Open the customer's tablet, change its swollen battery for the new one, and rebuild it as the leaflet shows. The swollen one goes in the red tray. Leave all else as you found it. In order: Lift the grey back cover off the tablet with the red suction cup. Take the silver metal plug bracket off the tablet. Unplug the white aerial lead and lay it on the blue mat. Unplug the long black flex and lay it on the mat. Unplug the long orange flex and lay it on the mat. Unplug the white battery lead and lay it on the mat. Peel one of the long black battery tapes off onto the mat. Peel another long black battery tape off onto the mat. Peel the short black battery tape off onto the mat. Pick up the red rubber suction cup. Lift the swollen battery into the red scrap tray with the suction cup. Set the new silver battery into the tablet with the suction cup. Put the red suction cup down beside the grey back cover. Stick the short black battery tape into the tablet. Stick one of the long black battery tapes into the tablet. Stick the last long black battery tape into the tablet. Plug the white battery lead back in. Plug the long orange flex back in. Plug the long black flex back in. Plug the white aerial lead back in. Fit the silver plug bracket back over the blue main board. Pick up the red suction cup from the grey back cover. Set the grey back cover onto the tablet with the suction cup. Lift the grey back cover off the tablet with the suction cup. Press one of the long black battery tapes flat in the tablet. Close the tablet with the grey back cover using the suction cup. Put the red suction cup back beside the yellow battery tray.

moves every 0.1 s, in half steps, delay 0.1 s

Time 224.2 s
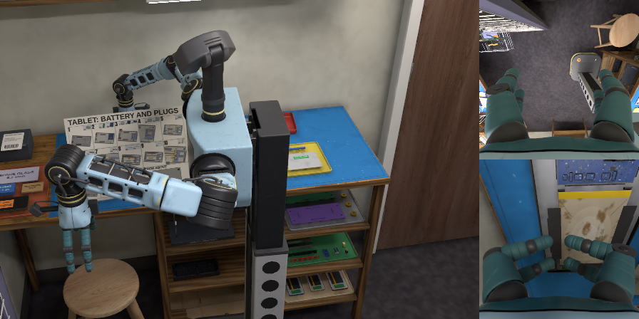C536 R392834761499600501523501403013t519485609i519514609m481514609r481486609e453744727 L419733490500600502487498599112t519566631i519434631m481434631r481566631e490700487

hold
R502508501
R503516502501498498500
R504524505
R502526504
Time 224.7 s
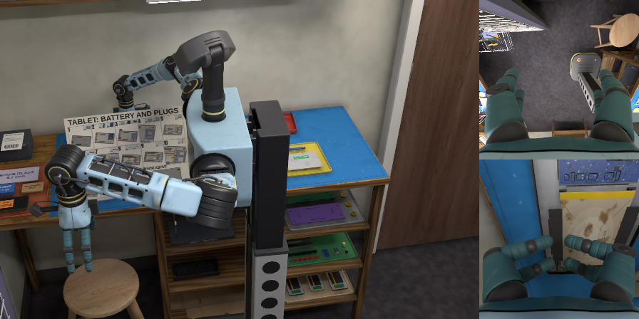C536 R392836761500600501523501403013t519485609i519514609m481514609r481486609e452745727 L419733490500600502487498599112t519566631i519434631m481434631r481566631e490700487

R501526506502498501500
R502524504
R503516502
R503508502
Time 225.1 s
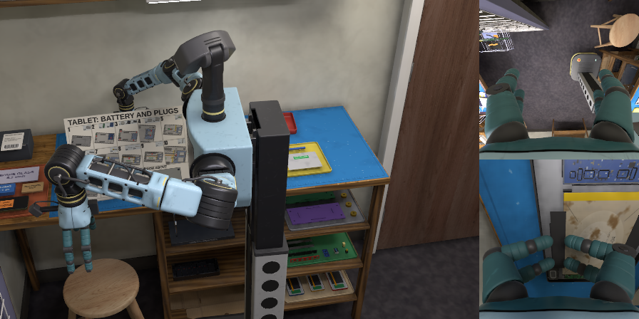C536 R392840762499600502524502403013t519485609i519514609m481514609r481486609e450747726 L419733490500600502487498599112t519566631i519434631m481434631r481566631e490700487

hold
R501500498
hold
hold
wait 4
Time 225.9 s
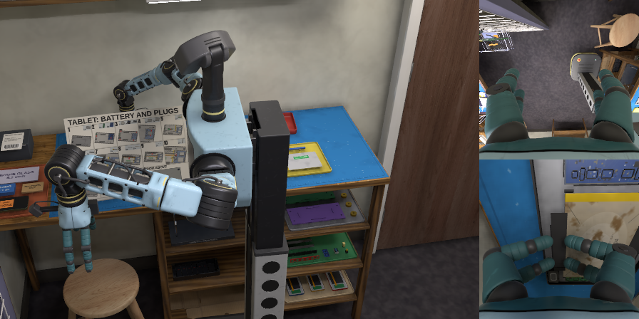C536 R392841762499600502524502403013t519485609i519514609m481514609r481486609e450748726 L419733490500600502487498599112t519566631i519434631m481434631r481566631e490700487

R504498498
hold
R504500498
R501502498
R501502498
R501502498
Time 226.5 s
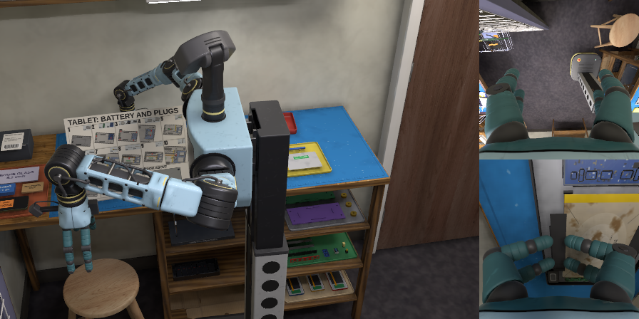C536 R392841762499600502524502403013t519485609i519514609m481514609r481486609e450748726 L419733490500600502487498599112t519566631i519434631m481434631r481566631e490700487

R501502498
R501502498
R501502498
R503502500
